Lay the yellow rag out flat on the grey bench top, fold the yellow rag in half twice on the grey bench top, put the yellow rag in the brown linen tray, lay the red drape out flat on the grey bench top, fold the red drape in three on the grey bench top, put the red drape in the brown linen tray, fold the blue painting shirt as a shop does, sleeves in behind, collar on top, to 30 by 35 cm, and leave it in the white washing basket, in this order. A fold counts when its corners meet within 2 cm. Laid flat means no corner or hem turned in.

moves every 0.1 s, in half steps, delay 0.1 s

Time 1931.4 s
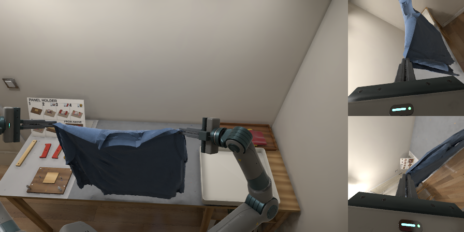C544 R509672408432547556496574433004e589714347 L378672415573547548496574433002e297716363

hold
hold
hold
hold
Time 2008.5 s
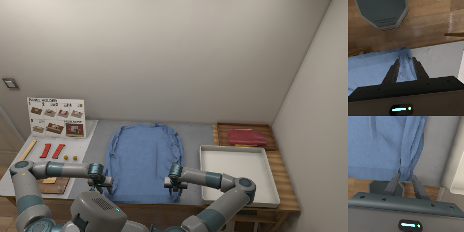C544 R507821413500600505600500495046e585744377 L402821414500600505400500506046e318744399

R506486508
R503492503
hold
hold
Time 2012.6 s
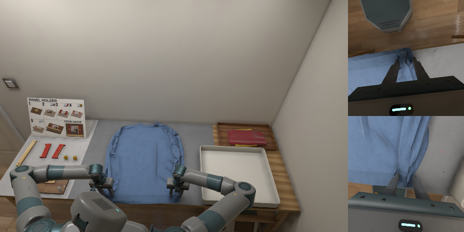C544 R507833414491600501599509495046e585749374 L403833415508600500401508506046e316749395

hold
R500506497
R500504497
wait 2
R499506499500500500490 L500504497500500500490
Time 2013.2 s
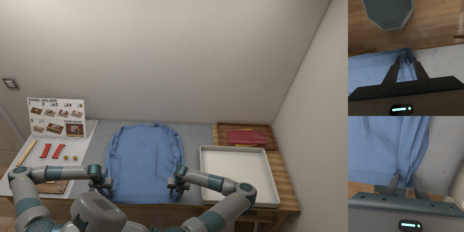C544 R507833414490600500599510495046e586749373 L403833415510600500401510505046e315749395

R497504497500500500490 L503504497500500500490
R494504497500500500497 L506504497500500500490
R491504498 L508504497497500500497
R489504498 L511504497
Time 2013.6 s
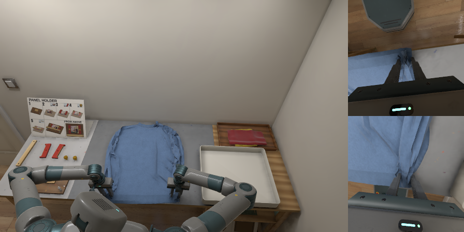C544 R506833415490600500599510494036e586749374 L403833415510600500401510506034e316750395

hold
L504504498500500500500
hold
hold
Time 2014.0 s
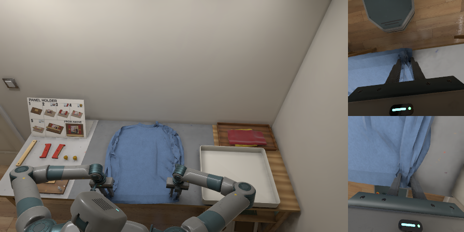C544 R505833415490600500599510495033e585749374 L404833415509600499401509505033e317750396

L500504497
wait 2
R498504496500500500490 L503504497500500500490
R496504496500500500490 L503504497500500500490
R493504496500500500490 L506504497500500500490
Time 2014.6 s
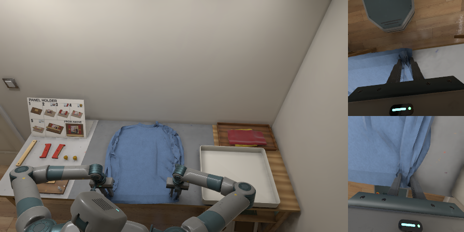C544 R505833415490599501599510495023e585749374 L404833415510600500401510506023e317750396

R491506498500500500497 L508506497
R491506498 L510506495
hold
hold
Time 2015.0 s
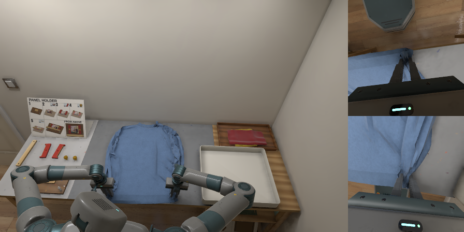C544 R504833415490599501599510494020e584750375 L405833415509600500401509505019e318750396

hold
L501504496497500500504
hold
L501504499499500499497
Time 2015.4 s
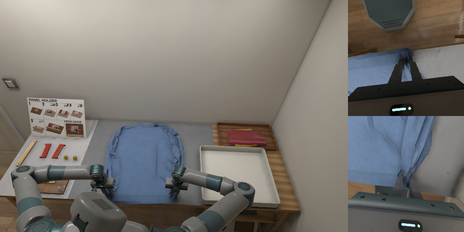C544 R504833415490599501599510494020e584750375 L406833415509600500401509505023e318750396

hold
hold
L500506497
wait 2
R496504496497500500490 L500504497499500501490
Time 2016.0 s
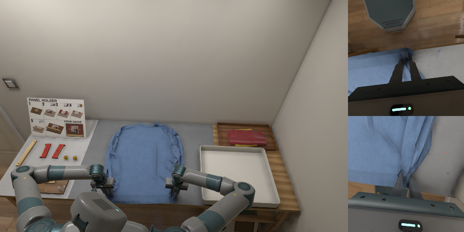C544 R504833415490599501599510494020e584750375 L406833415510599500401510505020e318750396

L503504497
R494506497499500499497 L506506497
R491506498 L507506495499500501497
L508506497
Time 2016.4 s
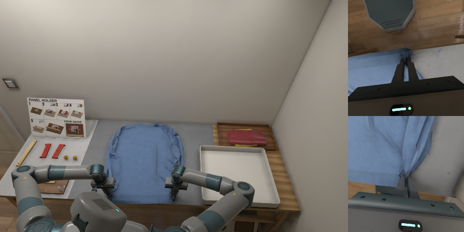C544 R503833415490599501599510494009e584750376 L406833415510600500401510505010e318750397

R493506496
hold
hold
L500506497500500500496
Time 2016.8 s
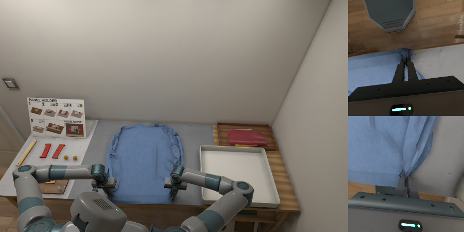C544 R502833415490600501599510494009e583750376 L407833415509600499401509505010e319751397

L500506497500500500509
hold
hold
R498506496499500501495 L500506497500500500495
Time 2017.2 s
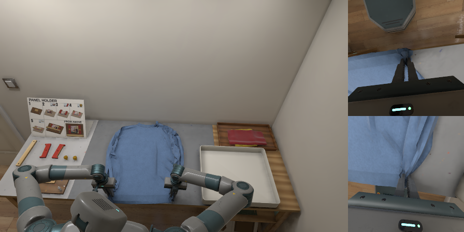C544 R502833415490600501599510494009e583750376 L407833415510600500401510506011e319751397

R498506496499500501495 L500506497500500500495
hold
hold
hold
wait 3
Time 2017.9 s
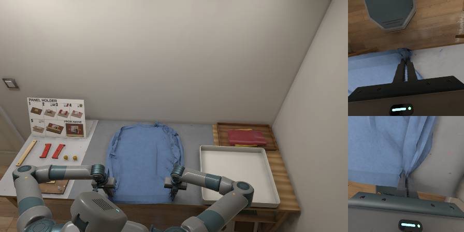C544 R502833415489599501599511494006e583750376 L407833415510600500401510506008e319751397

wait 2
R500502494500500497500 L498502496499500501500
R500498492498500496500 L500498494499500504500
R499492489498500493500 L500492492
R501488484498500493500 L498490490499500507500
R500488479498500493500 L498490487500500508500
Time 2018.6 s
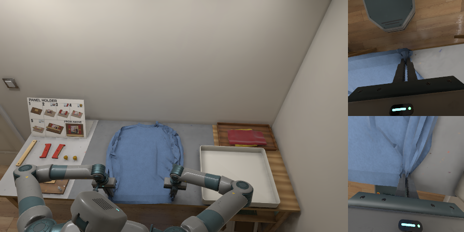C544 R502832414492600500600508494006e583750377 L407832414508600500400508505008e320750398

R499490475500500494500 L496492486
R497492473500500494500 L495494487500500506500
R497494473 L492494488
R496496475500500497500 L491496489500500503500
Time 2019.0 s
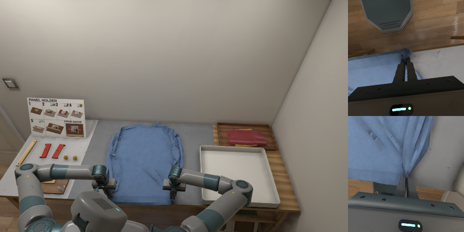C544 R502831411495600500600505494006e583750377 L407831413505600500400505505008e321750399

R497498473500500497500 L491496489500500503500
R497500473 L491498489
R497500473 L491498489500500503500
R497500476 L492498490
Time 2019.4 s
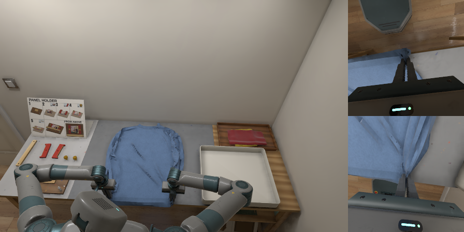C544 R502831406496600500600504494006e583750377 L405831411503600500400503505008e320750398

R498498482 L494498492
R498498487
L498500496
hold
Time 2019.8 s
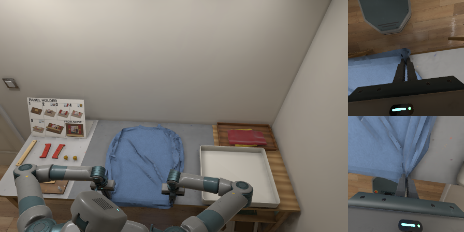C544 R501831404496600500600504494006e583751376 L404831410503600500400503505008e320750398

hold
hold
L500498497
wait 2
R499498499 L497498497
R496500499 L496498496
R490500499 L491498495
R486500498 L487498494500502500500
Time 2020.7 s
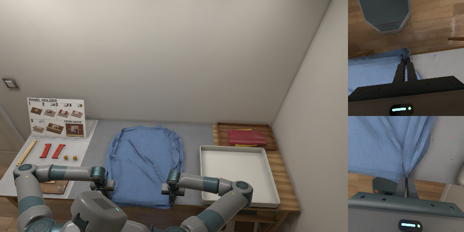C544 R501831404496600500600504494006e583751377 L404831410503600500400503505008e319750398

R483498498 L484498494
R481496497500498497500 L481496494
R484496497 L484496494
R488498495 L488498495
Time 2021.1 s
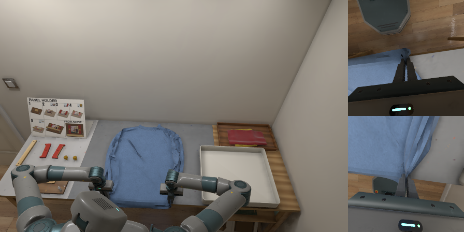C544 R498831404497600500600503494006e580752379 L402831409503600500400503506008e317749396

R493500496500500500500 L494498495
hold
hold
hold
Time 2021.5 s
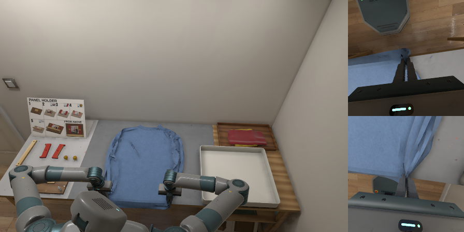C544 R497831404497600500600503495006e580752380 L401830409503600500400503506008e316749396

hold
hold
L499498499500500500532
hold
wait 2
